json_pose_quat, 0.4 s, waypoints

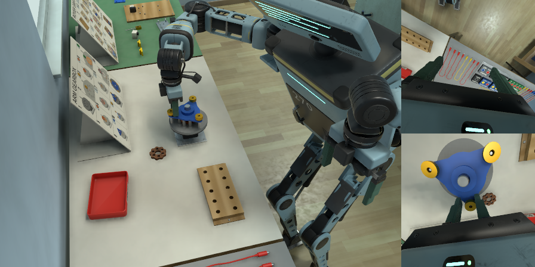R 445 -325 953, 1 0 -100, 28 96 0, 30. L 365 361 1221, 0 0 -100, 0 100 0, 110. Base. Camera 885 712 1894, -33 -64 -69, -87 49 -4
{"right": {"position": [0.445, -0.325, 0.953], "rotation": [0.004, 0.140, 0.990, 0.002], "gripper": 0.030}, "left": {"position": [0.365, 0.361, 1.221], "rotation": [0.001, -0.001, 1.000, -0.001], "gripper": 0.110}, "base": [0.000, 0.000, 0.000]}

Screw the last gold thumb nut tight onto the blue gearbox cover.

{"right": {"position": [0.461, -0.327, 0.952], "rotation": [0.003, 0.141, 0.990, 0.001]}, "left": {"position": [0.366, 0.361, 1.221]}}
